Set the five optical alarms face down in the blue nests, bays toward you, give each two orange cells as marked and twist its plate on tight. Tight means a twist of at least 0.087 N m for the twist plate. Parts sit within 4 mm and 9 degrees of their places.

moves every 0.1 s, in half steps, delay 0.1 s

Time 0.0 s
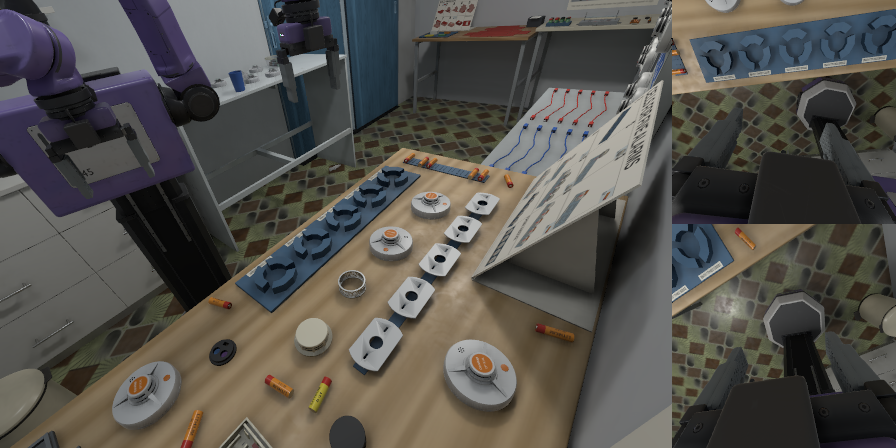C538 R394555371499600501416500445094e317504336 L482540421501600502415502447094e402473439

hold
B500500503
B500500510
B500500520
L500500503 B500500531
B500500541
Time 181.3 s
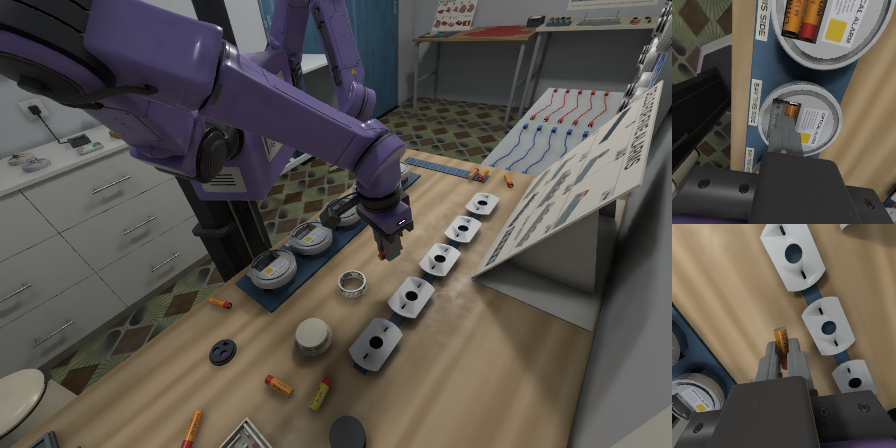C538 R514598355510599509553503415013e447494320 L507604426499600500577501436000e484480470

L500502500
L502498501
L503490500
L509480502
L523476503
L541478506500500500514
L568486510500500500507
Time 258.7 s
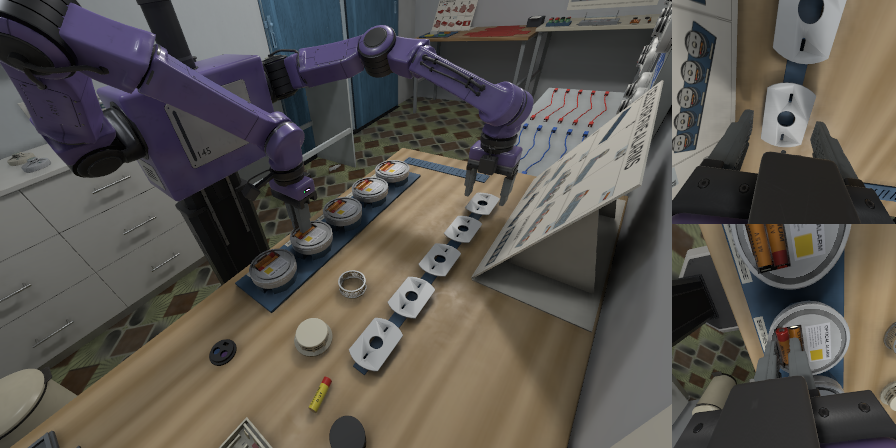C538 R467604388500600499577500436007e412493356 L577608407502600500424501564070e523532465

R504494498500500500494
R505498496
R505502496
R502506497
R500508497
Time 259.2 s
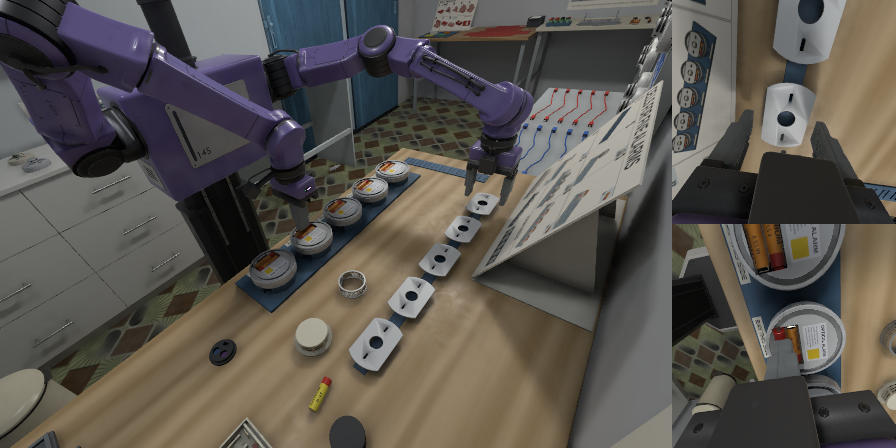C538 R468603387499600499577500436000e412493355 L577608407502600500424501564070e523532465

R498508499
R497510500
R497510500
R497510500
R500508500
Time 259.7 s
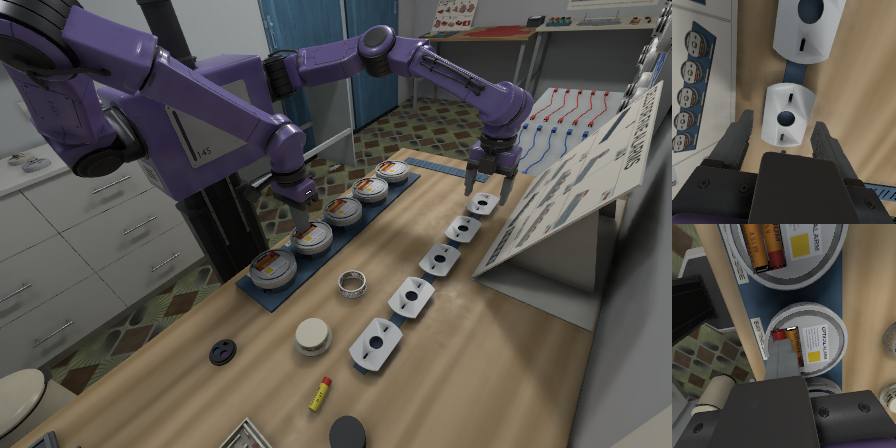C538 R468605387500600499577500436000e413494355 L577608407502600500424502564070e523532465

R500508500
hold
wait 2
R500504500
R500498500
R501490498
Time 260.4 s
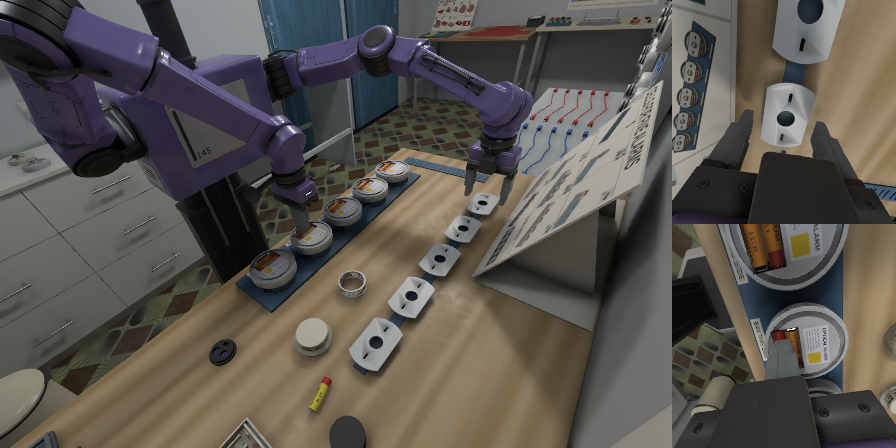C538 R468605387500600499577500436000e413494355 L577608407502600500424502564070e523532465

R505482494499498502514
R517478485500498500508
R531480473500500500505
R551488456500500500500e509524479
R567494443500500500511e518536476
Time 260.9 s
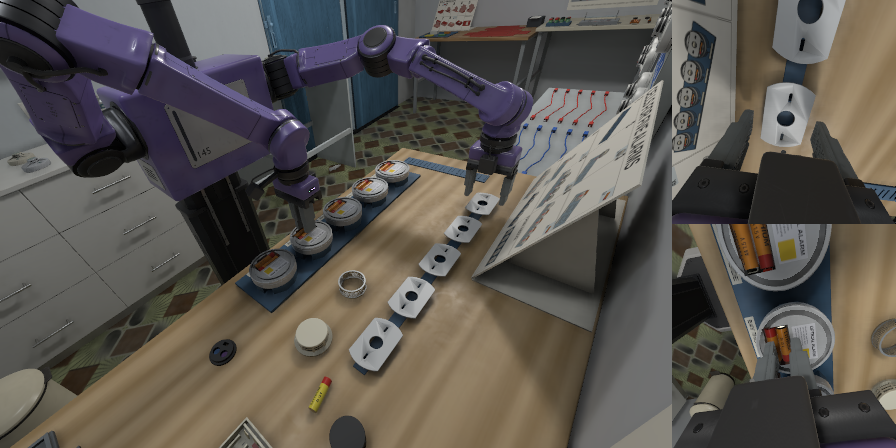C538 R471602385499600499577500436017e412494355 L577608407502600500424502564070e523532465

R581498431e527544475
R587500426500500500511e532548482
R589500424e535552487
R587502423498500499511e537556491
R587504423 L500502500
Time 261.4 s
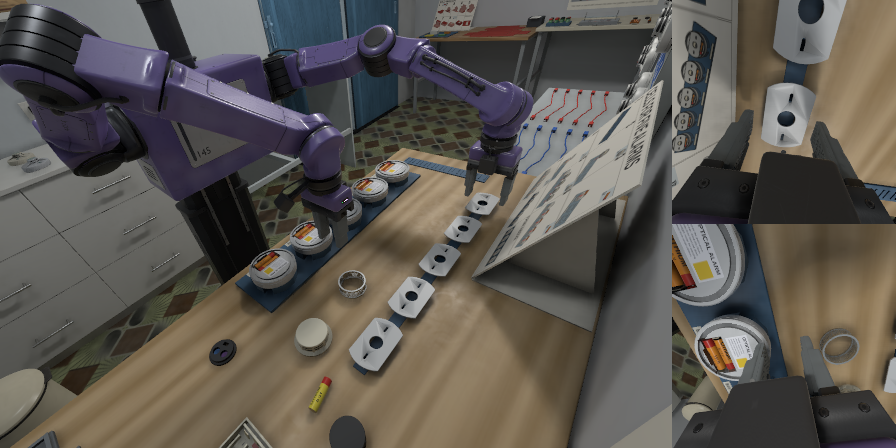C538 R489601369499600500577501436050e419505350 L577608407502600500424502564070e523532465

R588506421498500499511 L500504500500500500497
R588506421 L498508499500500500507
R588502421498500499507 L497514500
R581502424 L496518502
R572506429 L496518502
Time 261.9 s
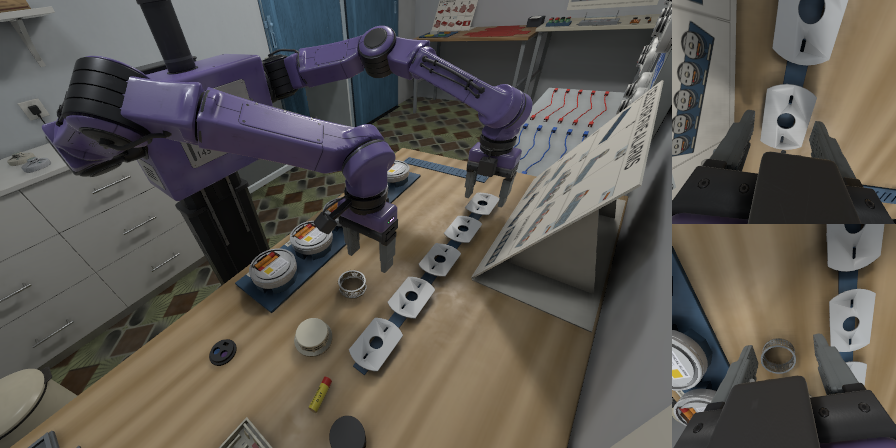C538 R506602355498600499577501437068e427516351 L577609407502600500424502564067e523532465

R562514439 L497516500
R555522451 L498512499
R548526461 L500510500500500500503
R536524472500500497505e545616583 L499506502
R521516486e531592574 L499504502500500500496
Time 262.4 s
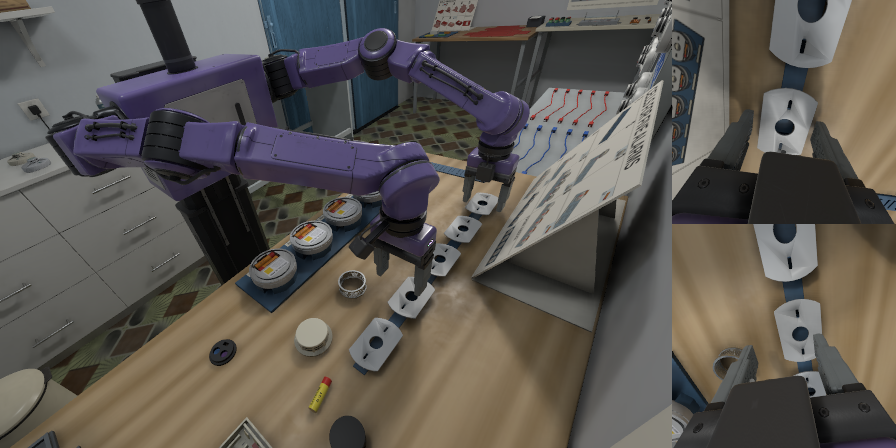C538 R518606343498600499577501437068e437535359 L576612407502600500424502564070e523533464

Re518554549
R502500501498498499497
hold
hold
L500500500
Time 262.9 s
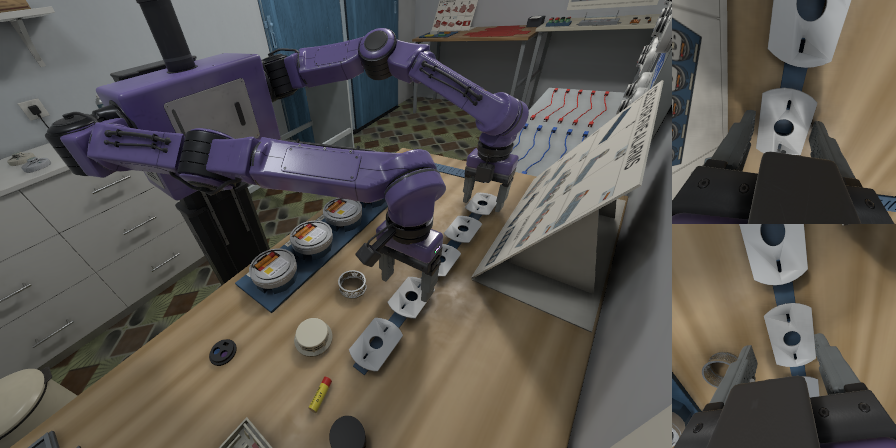C538 R519607342499600499578500437070e441547369 L576613407502600500424502564066e523533464

hold
hold
R500500500
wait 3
L500498500
hold
hold
L498498499
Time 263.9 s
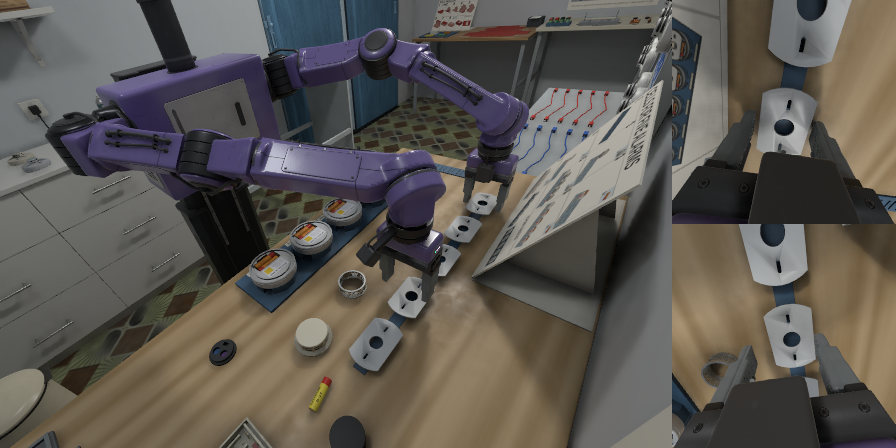C538 R520607342499600499578500437070e441547369 L576612407502600500424502564066e523533464

hold
hold
hold
L500500500500500500482
hold
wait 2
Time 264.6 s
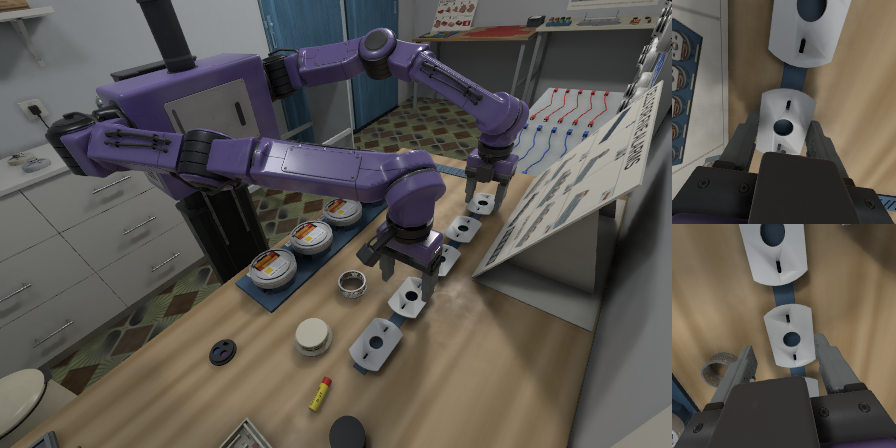C538 R520607342499600499578500437070e441547369 L576612407502600500424502564057e523533464

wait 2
L500496500
L499490502
L498480503
L492470507500498500500
L485456516500494500500
L474446528500490500500e503458552
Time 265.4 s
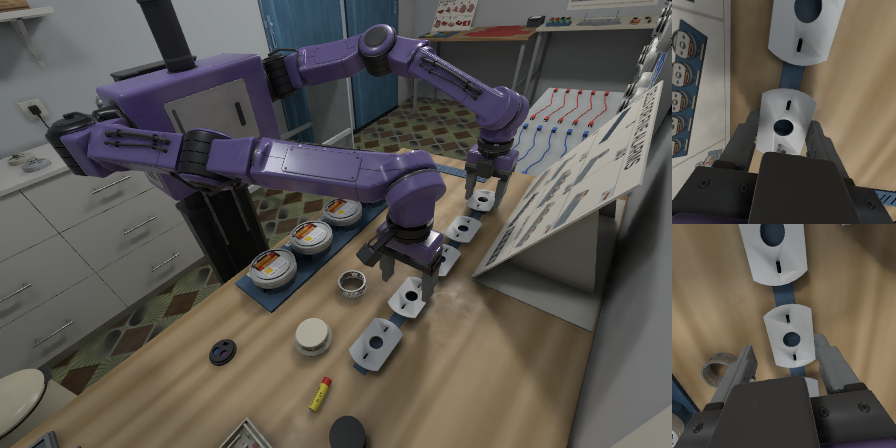C538 R520607342499600499578500437070e441547369 L576609407502600500423502564057e523531465

L457442543500486500500e501448574
L440448555502482501500e498446592
L423458567500478503500e492446605
L411468576500474503500e486452610
L405480581500470503500e481464614
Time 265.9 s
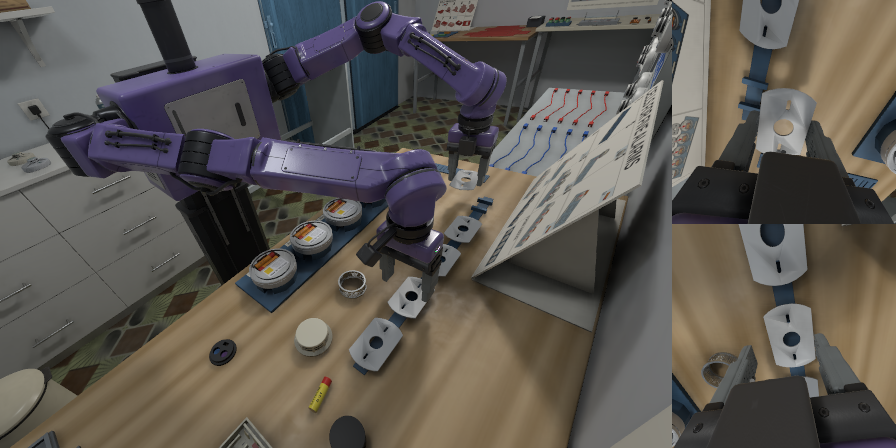C538 R520607342499600499578500437070e441547369 L563598418503600499415503553057e522519486

L404486585502470501500e475478614
L403494590503468502500e472492615
L402498591503470502500
L402500591502470504500
L403498587500470503500
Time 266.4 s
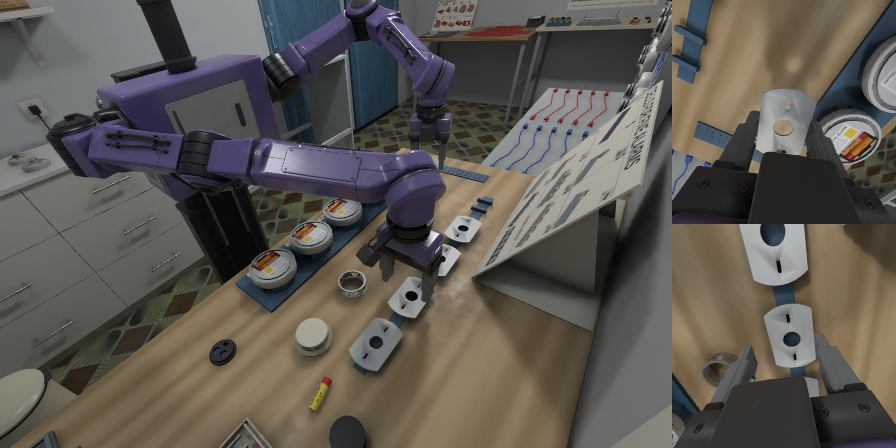C538 R520607342499600499578500437070e441548369 L545596434503600500406502535057e518516505

L414498575502474501500e465552602
L426498559502478501500e470570585
L445500541503484502500e479570560
L461502528e487562540
L478502516502494501500
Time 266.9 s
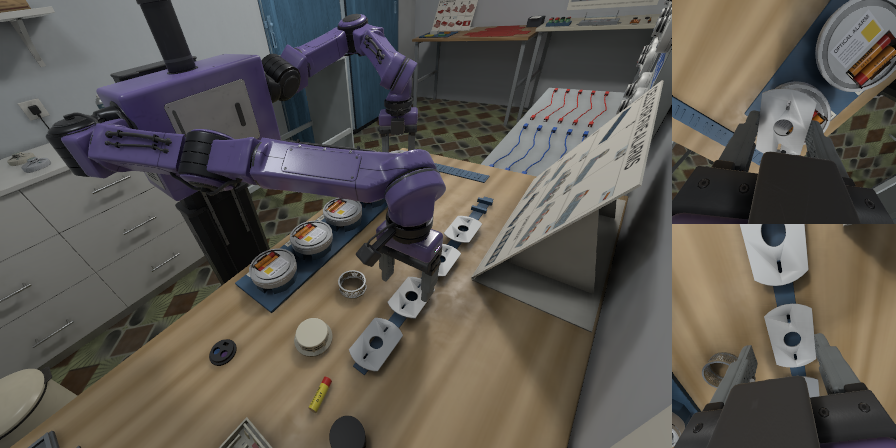C538 R519607342499600499578500437070e441548369 L529596447502600500402502519057e510528526

hold
hold
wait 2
L500502500
L497504500
L496508502e502510501
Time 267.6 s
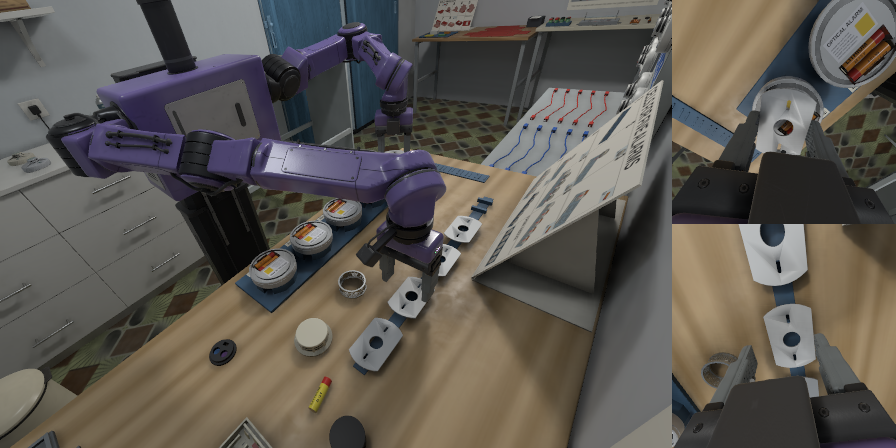C538 R520607342499600499578500437070e441548369 L527596448501600500402501518057e509533529

L494510501e502514501
L496514502e502514501
L496518502e502510501
L496518502e500506500
L497516500e501504498
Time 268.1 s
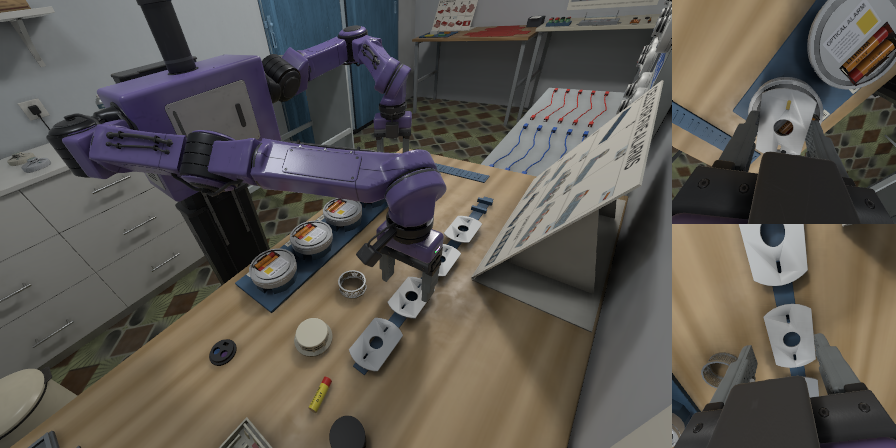C538 R520607342499600499578500437070e441548369 L526599448501600500402501518057e509535529

Re500494497 L497510500
L498506499e501502498
hold
hold
L500500500
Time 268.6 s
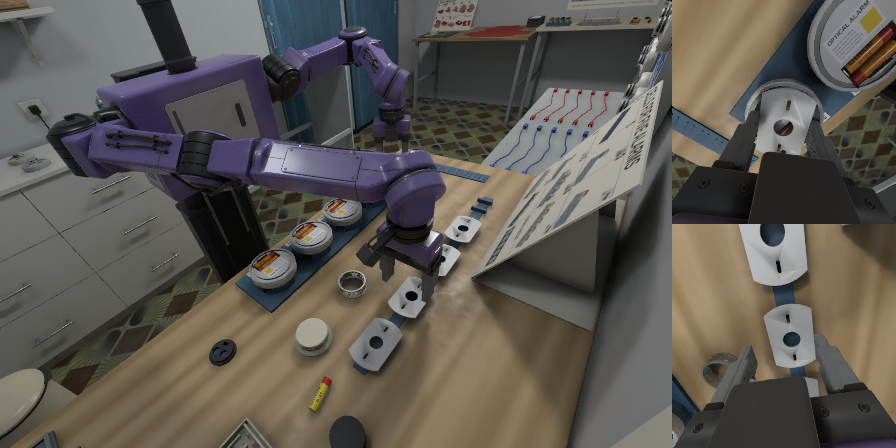C538 R520607342499600499578500437070e441548369 L526601448501600500402501518057e509535529

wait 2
L499502502
hold
L497504500
L498506499
L497510498
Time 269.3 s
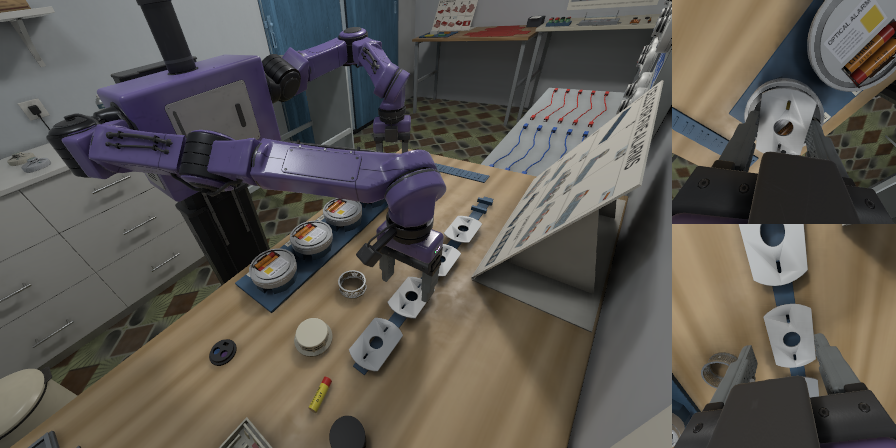C538 R520607342499600499578500437070e441548369 L526601449501600500402501518057e509536529

L498510499
L498508499
L500506500
L500506500
hold
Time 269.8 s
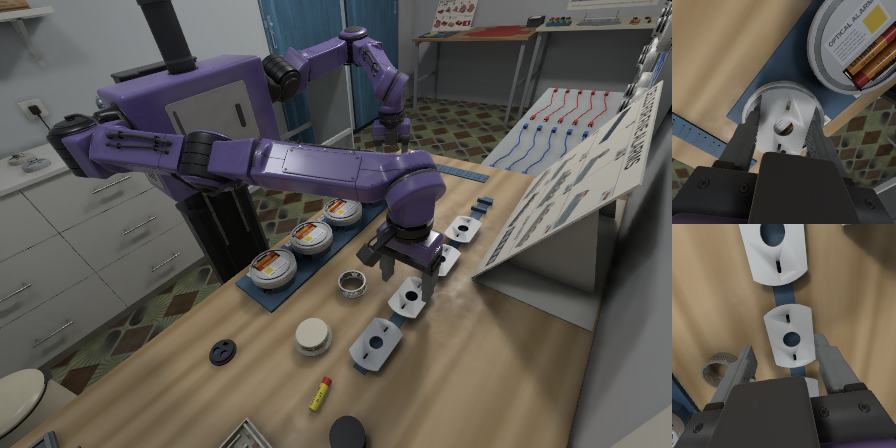C538 R520607342499600499578500437070e441548369 L526603448501600500402501518057e510535529

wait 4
L500504500
hold
hold
L500504500500502500500
L500504500500506500500
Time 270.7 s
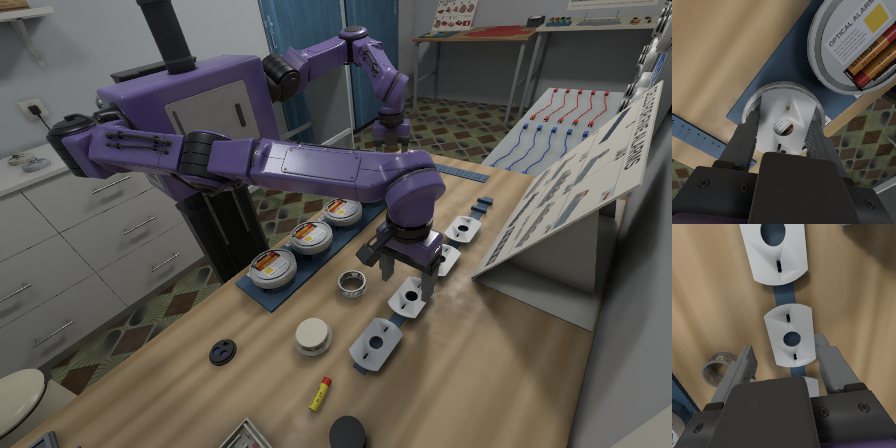C538 R519607342499600499578500437070e441548369 L526603448501600501402501518057e510535528

L498504499500514500500
L498504499500520500500
L500502500500524500500
L502502501500528500500
L499502502500528500500
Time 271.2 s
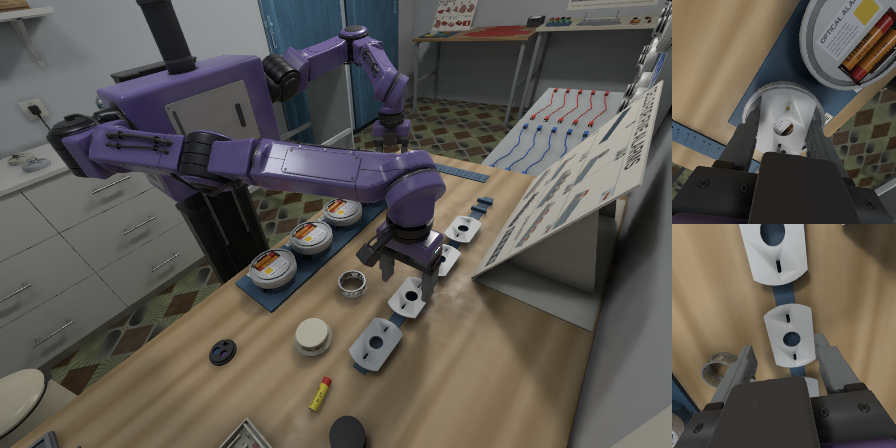C538 R520607342499600499578500437070e441548369 L526603448501600500405501530057e510535528

L499502502500526500500
L499504502500520500500
L500504500500516500500
hold
hold
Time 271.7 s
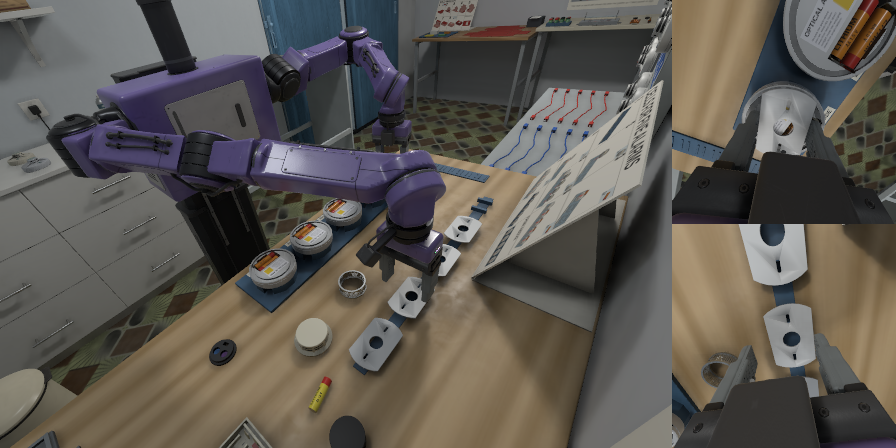C538 R519607342499600499578500437070e441548369 L526603449502600500410501543057e510535528

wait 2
L499504502500504500500
L499504502500508500500
L499504502500514500500
L499506502500520500500
L499506502500526500500
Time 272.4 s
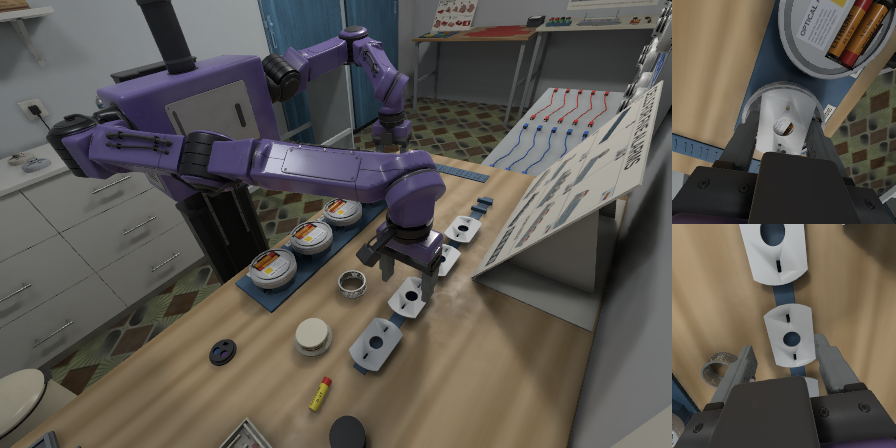C538 R520607342499600499578500437070e441548369 L526603449502600500411501546057e510535528

L497506500500528500500
L497506500500530500500
L497504500500528500500
L497504500500522500500
L497506500500516500500
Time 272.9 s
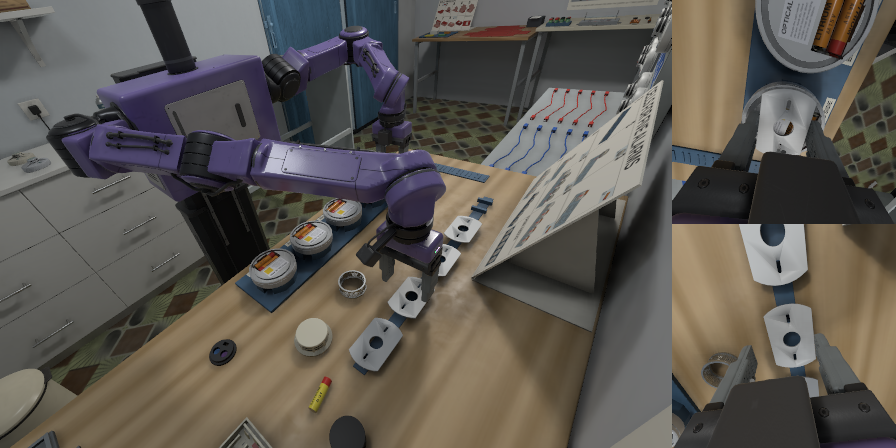C538 R520607342499600499578500437070e441548369 L526603449502600500421502561057e510535528

L497506500500510500500
hold
hold
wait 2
L499504502500504500500
L499504502500506500500
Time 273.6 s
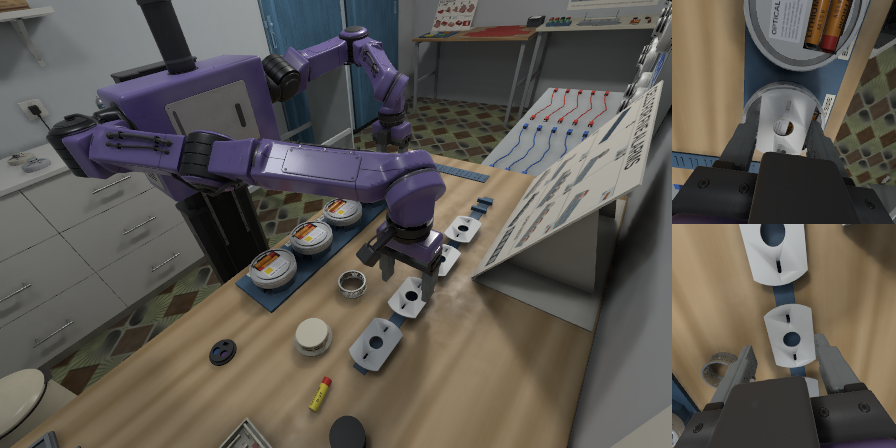C538 R520607342499600499578500437070e441548369 L526603449502600500425502567057e510535528

L499504502500508500500
L499504502500508500500
hold
hold
L500502500
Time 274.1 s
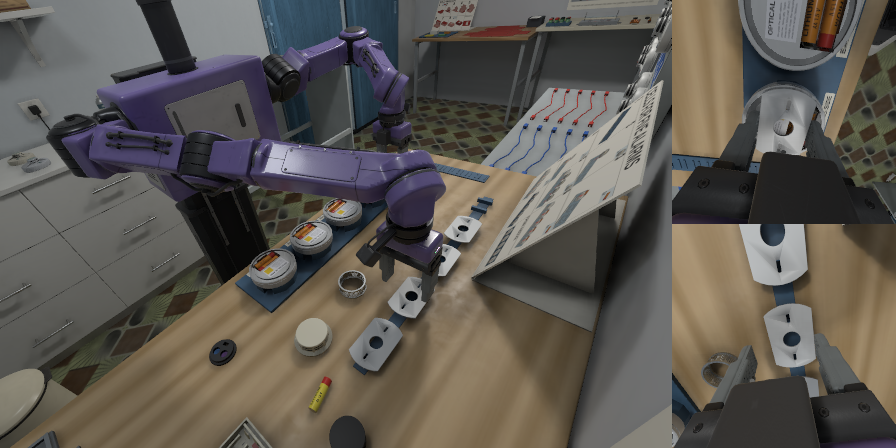C538 R520607342499600499578500437070e441548369 L527603449502600500428502569057e510536528

L500502500500502500500
hold
hold
L500502500500502500500
L499502502500504500500
L499502502500506500500
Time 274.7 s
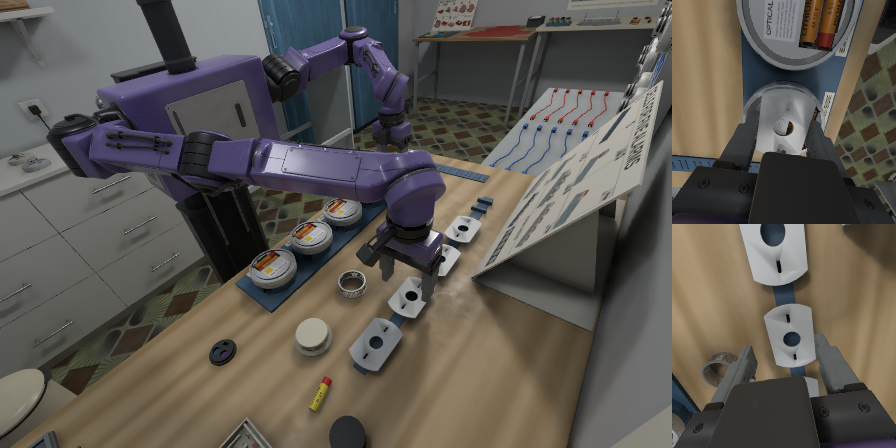C538 R520607342499600499578500437070e441548369 L527603449502600500429501570057e510535528

L499502502500506500500
L499502502500506500500
L498504499
L498504499500504500500
hold
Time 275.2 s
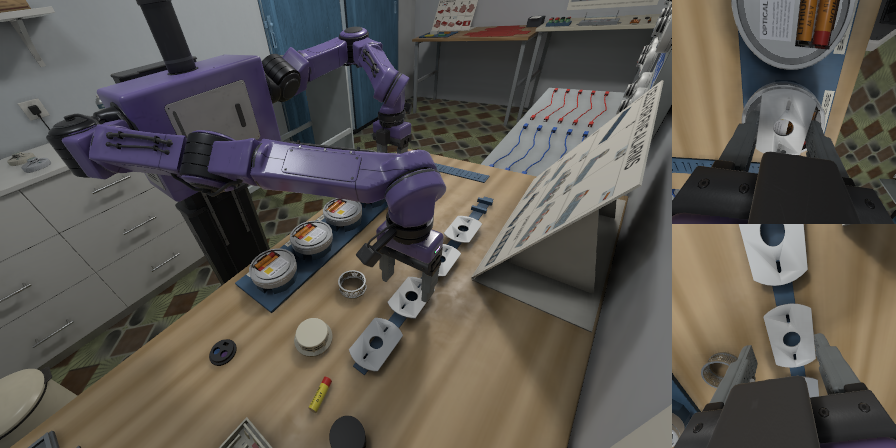C538 R520607342499600499578500437070e441548369 L527603449502600500431501573057e510536528

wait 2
L497504500500502500500
hold
L498504499500506500500
hold
L497504500500508500500
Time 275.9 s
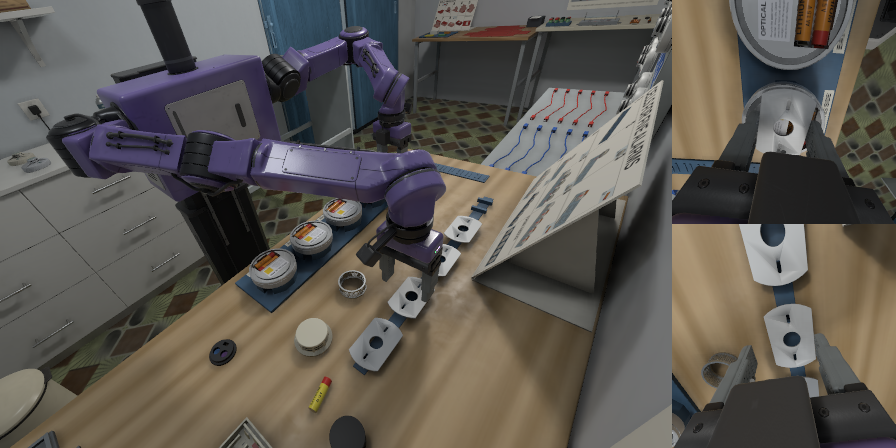C538 R520607342499600499578500437070e441548369 L527603449502600500433501574057e510535528

hold
hold
hold
L498504499500504500500
hold
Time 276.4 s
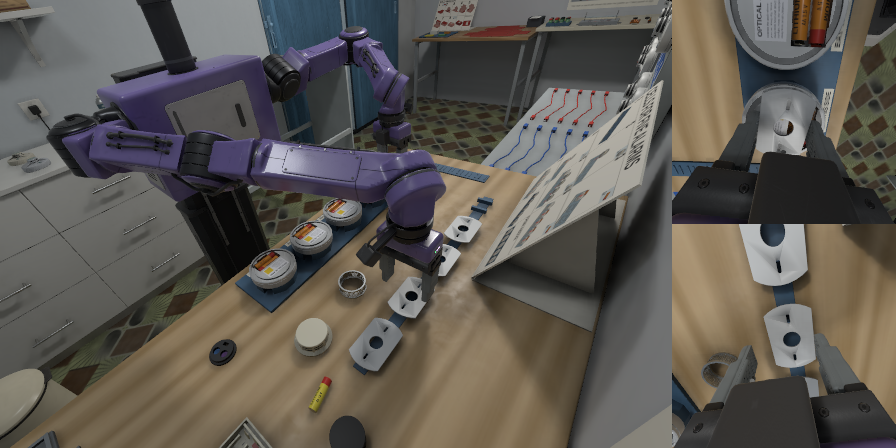C538 R520607342499600499578500437070e441548369 L527603449502600500435502576057e510535528

L498504499500506500500
L497504500499508502500
hold
L497504500500506500500
L497504500500504500500
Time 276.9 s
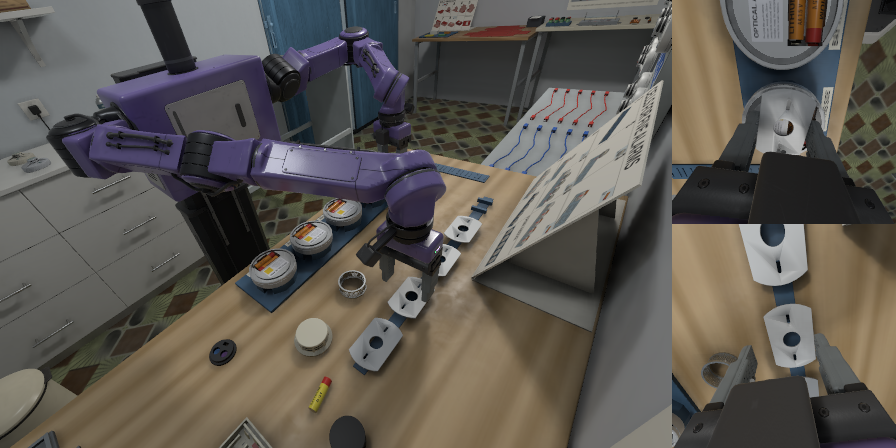C538 R520607342499600499578500437070e441548369 L527603449502600499438502578057e510536528

hold
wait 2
L498502499
Re498492496
L498498499e500500500
L500496500e500504500
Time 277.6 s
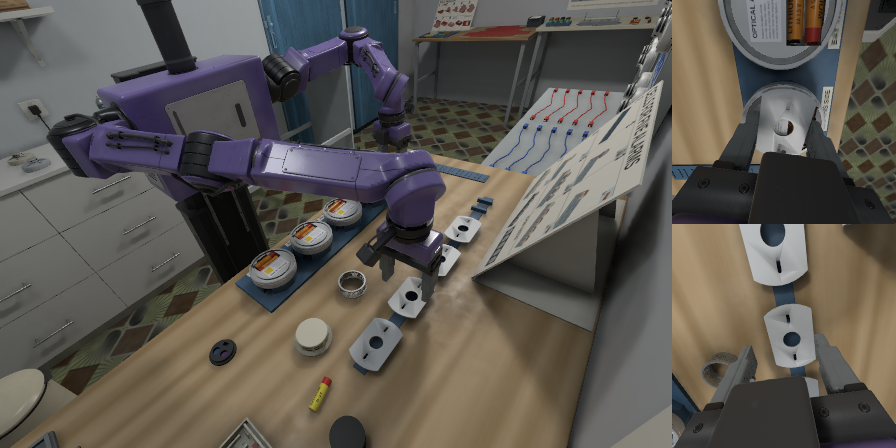C538 R520607342499600499578500437070e441548369 L527603449502600499438501579057e510535528

hold
hold
hold
hold
hold
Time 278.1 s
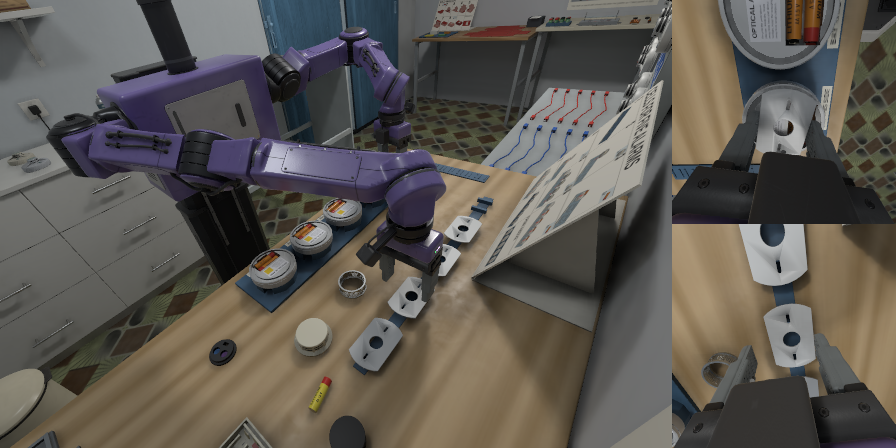C538 R520607342499600499578500437070e441548369 L527603449502600499439501579057e510536528

hold
L500498500
hold
L500496500
L500498500
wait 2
L500498500500498500500
L500496500500494500500
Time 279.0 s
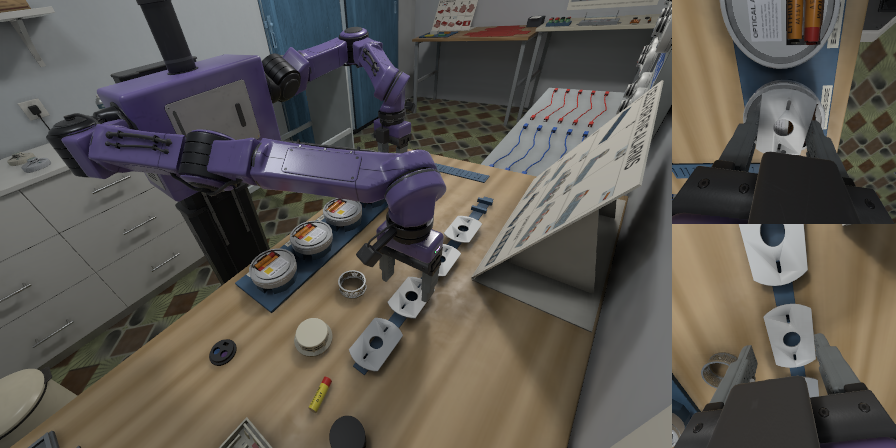C538 R520607342499600499578500437070e441548369 L527603449502600499438502579057e510536529

L498494499500486500500
L498492499500478500500
L498490499500470500500
L498490499500464500500
L498492499500460500500
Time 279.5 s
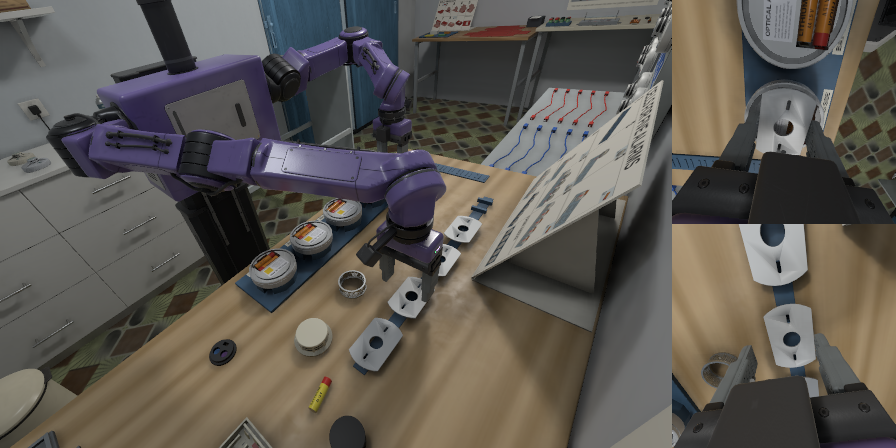C538 R520607342499600499578500437070e441548369 L527601449502600499427502568057e510535529

L500494500500456500500
L500498500502456501500
L500500503502454501500
L500500500500454500500
L500498500500454500500
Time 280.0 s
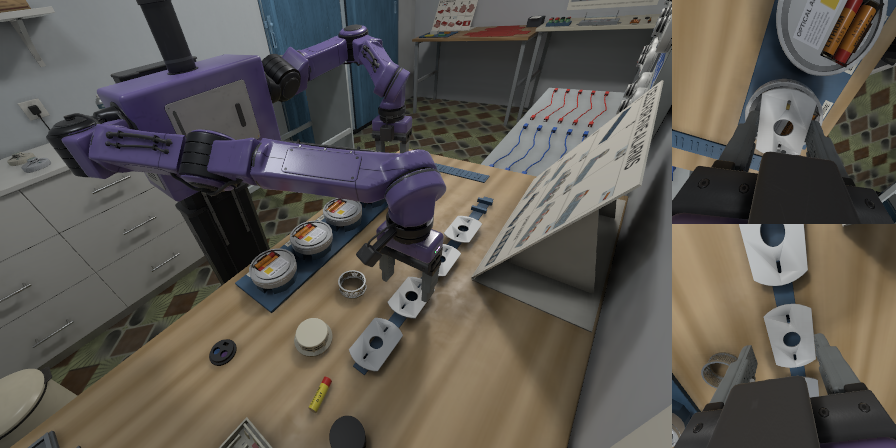C538 R520607342499600499578500437070e441548369 L526600449501600501410501545057e510534528

L500498500500456500500
L502498501500456500500
L500500500500456500500
L500500500500454500500
L498500499500454500500e502502501
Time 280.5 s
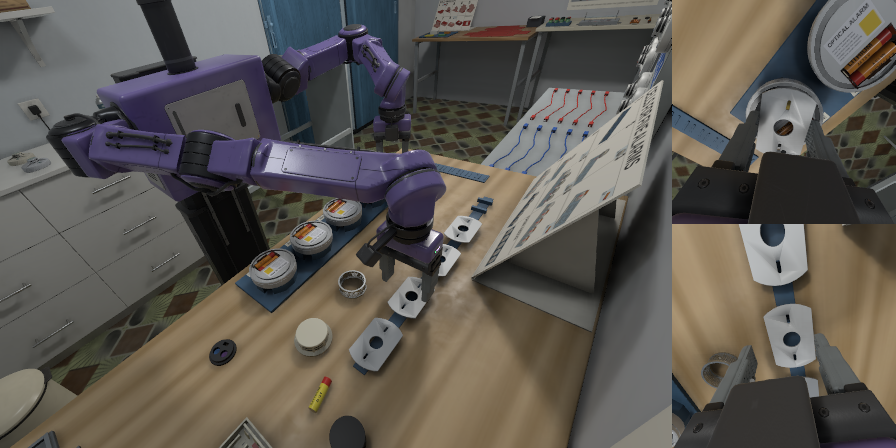C538 R520607342499600499578500437070e441548369 L526600448501600501401501514057e510534528

L498502499500454500500
Re500496497 L498502499500456500500
L500500500500456500500
L500500500500456500500e500500500
L500500500500454500500e502508501
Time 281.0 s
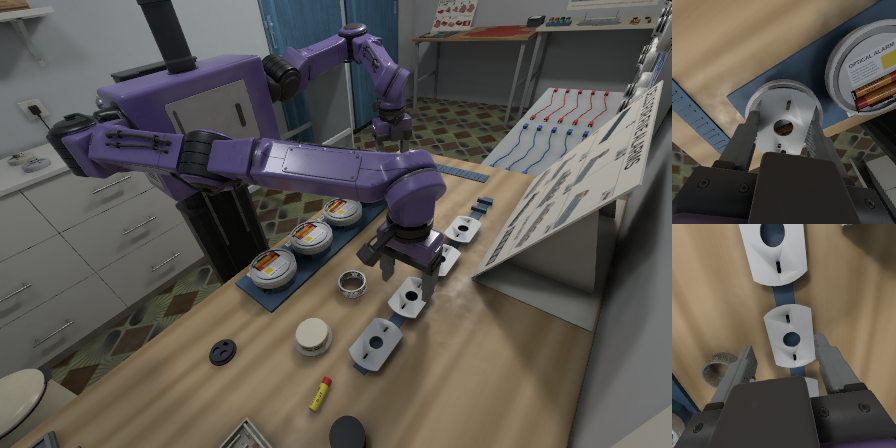C538 R520607342499600499578500437070e441547369 L526600447501600501402501481057e510533528

L500502500500454500500e502514504
Re500496500 L500500500500454500500
L500500500500456500500e500504503
L499500502500456500500
L499502502500456500500
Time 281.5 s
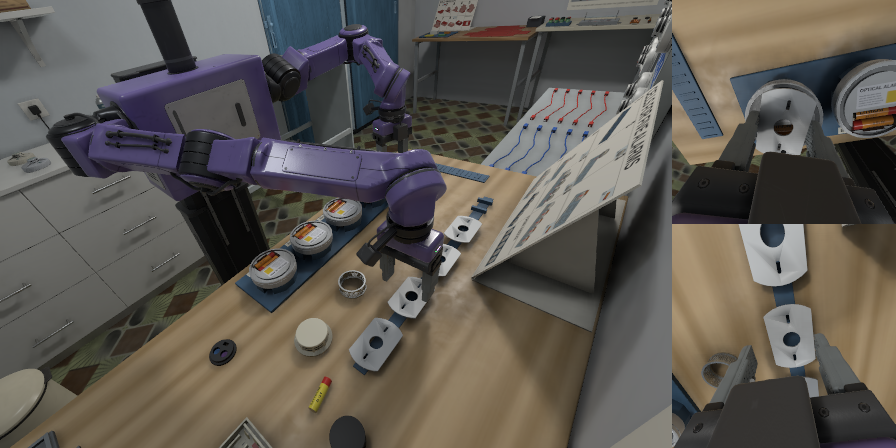C538 R520607342499600499578500437070e441547369 L526601446501600501413501450057e510534528

L502500501500458500500
L502500501500462500500
L500500500500468500500
L498500499500476500500
L498500499500484500500
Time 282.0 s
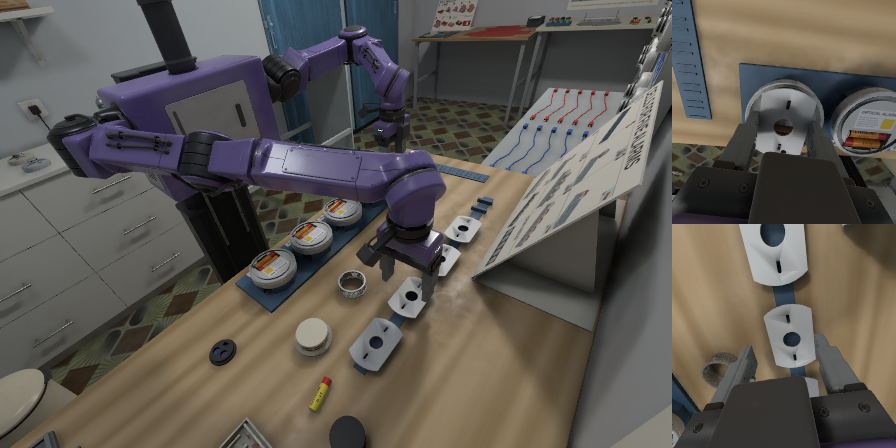C538 R520607342499600499578500437070e441548369 L527601446500600502430501428057e510535529

hold
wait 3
L500500500
L500502500
L500506500
L498508499
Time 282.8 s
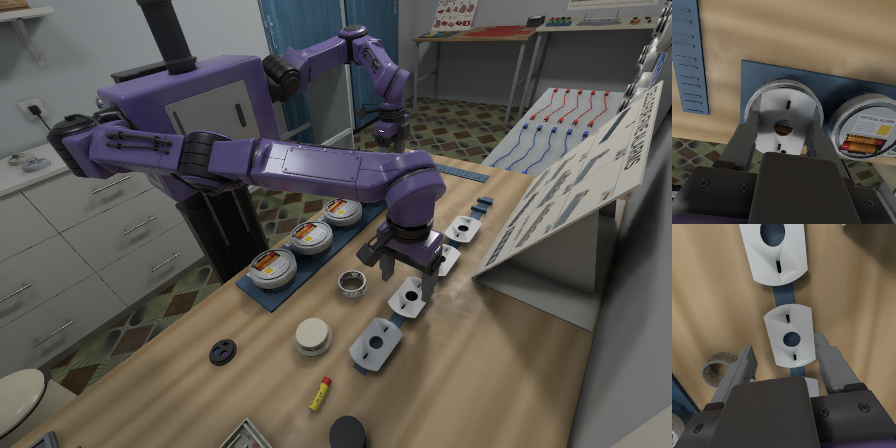C538 R520607342499600499578500437070e441548369 L527601446500600501434501425057e510534528

L498510499
L498508499
L498508499
L498506499
hold
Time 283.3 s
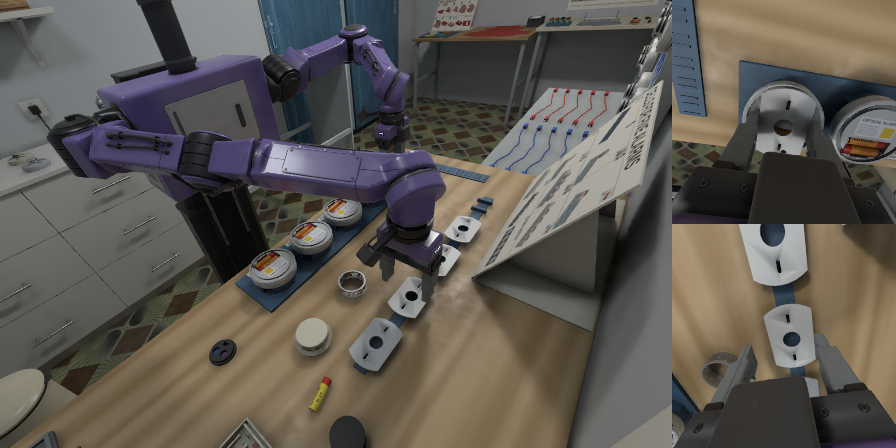C538 R520607342499600499578500437070e441548369 L526603446500600502434501425057e510534528

L500502500
hold
hold
L500500500500500500514
L500500500500500500504
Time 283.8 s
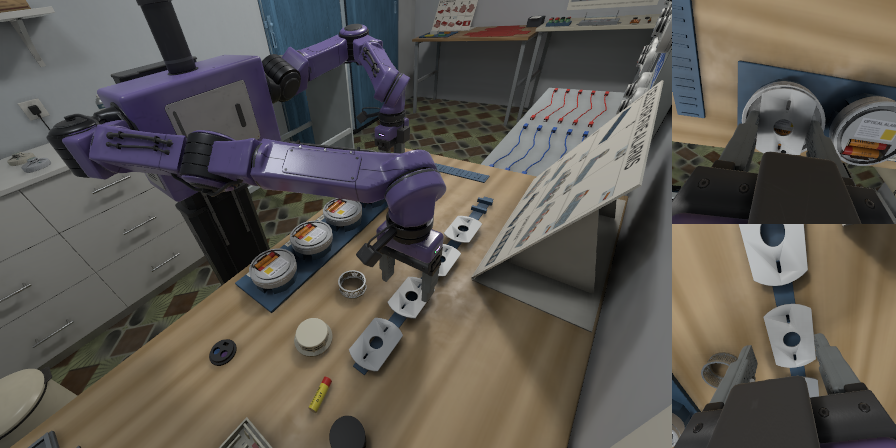C538 R520607342499600499578500437070e441548369 L526603446500600501434501425057e510534528

hold
hold
hold
hold
L500500500500500500497
L500500500500500500497
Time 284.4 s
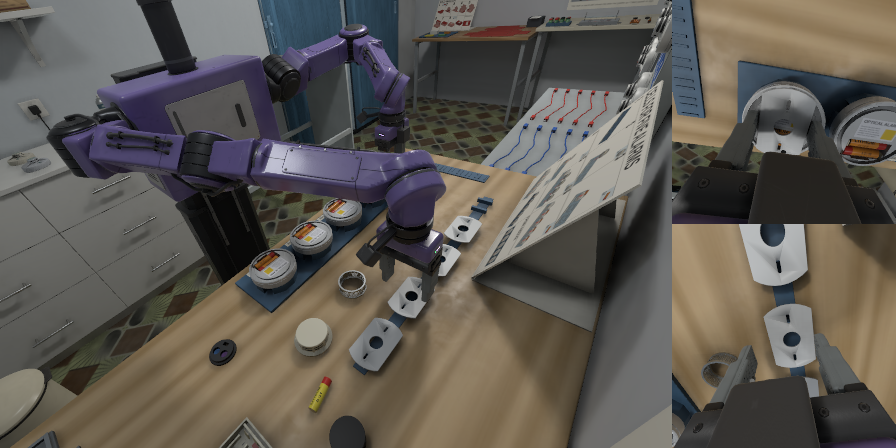C538 R520607342499600499578500437070e441548369 L526603446500600501434501425058e510534528

L500500500500500500497
hold
L500500500500500500497
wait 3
L500500500500502500500
L500500500500508500500
Re500492497 L502500501500514500500
L502502501500520500500e500506500
L502502501500520500500
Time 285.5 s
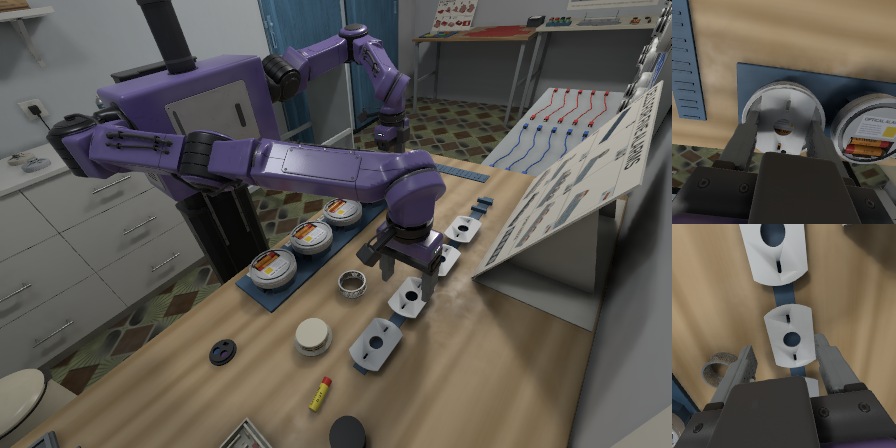C538 R520607342499600499578500437070e441547369 L526603446500600502429501429057e510533528

L500504500500516500500
L500504500500510500500
hold
hold
hold
Re500492497 L500504500500506500500
